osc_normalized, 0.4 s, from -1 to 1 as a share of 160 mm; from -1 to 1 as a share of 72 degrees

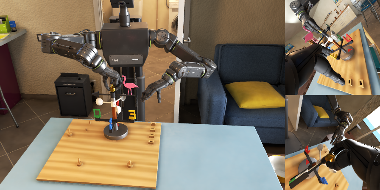R 513 -51 263, 0 -2 -100, -30 96 -2, 22, tips 13 23 104, 20 58 105, 5 57 105, -8 36 47, -18 35 43. L 456 128 163, 22 -27 -94, -37 87 -33, 81, tips 13 11 103, 18 -89 104, 3 -90 105, -11 -90 102, -24 -88 86. Base. Camera 1603 69 797, -88 1 -47, 3 100 -2

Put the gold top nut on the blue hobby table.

[0.000, 0.001, -0.001, -0.001, -0.004, -0.261, 0.35, -0.010, -0.078, 0.019, 0.005, 0.055, 0.010, -0.001, 0.043, 0.010, 0.009, -0.009, 0.000, 0.000, 0.000, 0.000, 0.010, 0.010, 0.015, -0.003, -0.001, -0.007, -1.00, 0.000, 0.000, 0.000, 0.000, 0.000, 0.000, 0.000, 0.000, 0.000, 0.000, 0.000, 0.000, 0.000, 0.000, 0.000, -0.001, -0.001, -0.001]
